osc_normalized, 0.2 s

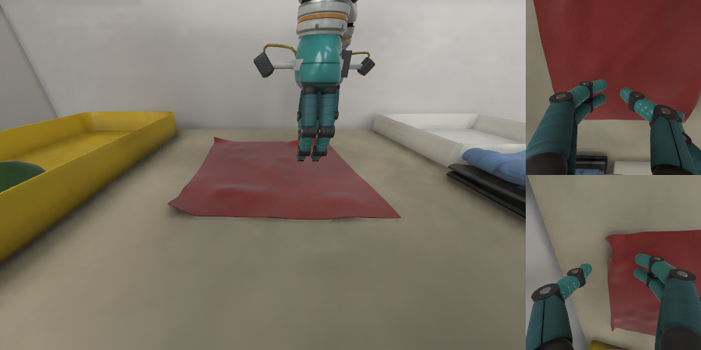R 625 -122 57, 24 0 -97, -97 -1 -24, 61, tips 0 -40 145, 12 38 147, -12 38 147. L 476 -71 51, 0 0 -100, 100 0 0, 19, tips 0 19 146, 12 -17 147, -12 -18 147. Base. Head 0 29. Camera 187 0 158, 88 0 -48, 0 -100 0

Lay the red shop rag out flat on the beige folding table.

[0.019, 0.006, 0.006, 0.000, 0.000, 0.000, 0.03, 0.000, 0.000, 0.000, 0.000, 0.000, 0.000, 0.000, 0.000, 0.000, 0.050, 0.093, 0.019, 0.000, 0.000, 0.000, 0.69, 0.000, 0.000, 0.000, 0.000, 0.000, 0.000, 0.000, 0.000, 0.000, 0.000, 0.000, 0.000, 0.000, 0.000]
